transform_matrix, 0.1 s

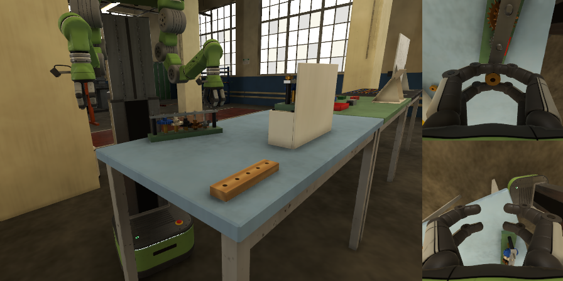R 422 -267 1021, 0 1 -100, -99 12 0, 35, tips 18 -26 130, 18 25 131, -18 25 131, -18 -25 131. L 401 244 972, -1 0 -100, -100 -9 1, 0, tips 18 6 130, 18 -4 130, -18 -6 131, -18 6 131. Base. Camera 1320 -308 1118, -83 48 -27, 51 86 -3
right matrix: -0.121 -0.993 -0.002 0.422 -0.993 0.121 0.007 -0.267 -0.007 0.003 -1.000 1.021; gripper: 0.035; thumb: 0.018 -0.026 0.130; index: 0.018 0.025 0.131; middle: -0.018 0.025 0.131; ring: -0.018 -0.025 0.131
left matrix: 0.085 -0.996 -0.005 0.401 -0.996 -0.085 -0.002 0.244 0.002 0.005 -1.000 0.972; gripper: 0.000; thumb: 0.018 0.006 0.130; index: 0.018 -0.004 0.130; middle: -0.018 -0.006 0.131; ring: -0.018 0.006 0.131
base: 0.000 0.000 0.000

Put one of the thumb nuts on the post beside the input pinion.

right matrix: -0.121 -0.993 -0.002 0.422 -0.993 0.121 0.006 -0.267 -0.006 0.003 -1.000 1.021; index: 0.018 0.025 0.130; middle: -0.018 0.026 0.131
left matrix: 0.085 -0.996 -0.005 0.401 -0.996 -0.085 -0.002 0.244 0.002 0.005 -1.000 0.971; thumb: 0.018 0.000 0.126; index: 0.018 0.006 0.124; middle: -0.018 0.006 0.124; ring: -0.018 -0.006 0.124
